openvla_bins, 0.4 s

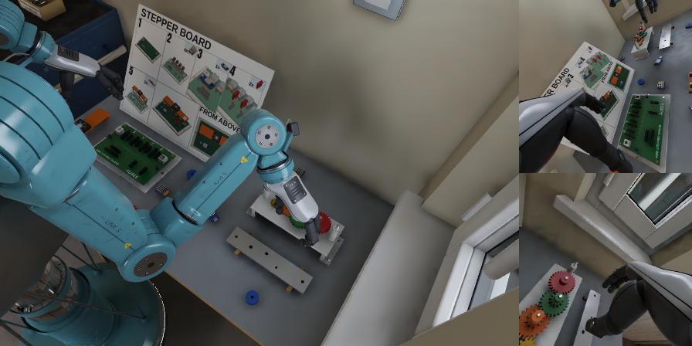R 68 102 723, -8 57 82, 65 65 -39, 64, tips 15 8 124, 21 86 125, 4 86 125. L -389 -174 834, -7 58 81, -95 22 -24, 96, tips 15 12 123, 21 -106 124, 4 -106 125. Base. Camera 786, 7 -58 -81

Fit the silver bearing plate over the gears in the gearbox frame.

120 135 128 123 159 171 178 128 127 128 128 129 128 128 129 128 128 128 128 128 128 128 255 128 128 128 128 128 128 128 128 128 128 128 128
